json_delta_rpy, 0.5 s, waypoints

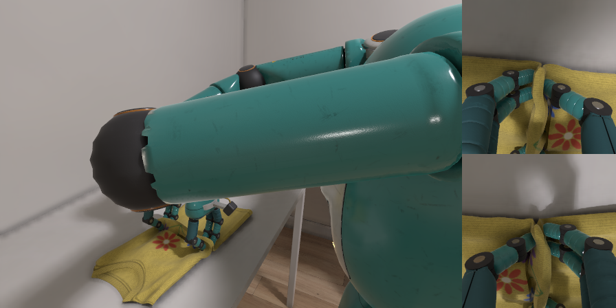R 523 -42 799, -1 -2 -100, -31 -95 2, 5, tips 0 -11 143, 12 12 145, -12 12 145. L 395 1 799, 0 -2 -100, 31 95 -2, 4, tips 0 10 143, 12 -11 145, -12 -11 145. Base. Camera 202 494 1229, 23 -90 -37, -97 -25 -1

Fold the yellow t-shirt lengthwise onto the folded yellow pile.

{"right": {"position": {"x": -0.2, "y": 0.2, "z": 17.8}, "grip": 0.00, "thumb": {"thumb_x": 0.0, "thumb_y": 18.0, "thumb_z": -9.0}, "index": {"index_x": 0.0, "index_y": -13.8, "index_z": -6.0}, "middle": {"middle_x": 0.0, "middle_y": -14.8, "middle_z": -6.0}}, "left": {"position": {"x": -0.1, "y": 0.0, "z": 17.7}, "grip": 0.00, "thumb": {"thumb_x": 0.0, "thumb_y": -16.8, "thumb_z": -8.4}, "index": {"index_x": 0.0, "index_y": 14.1, "index_z": -6.1}, "middle": {"middle_x": 0.0, "middle_y": 14.1, "middle_z": -6.1}}, "base": {"forward": 0.0, "left": -0.1, "turn_left": 0.0}}
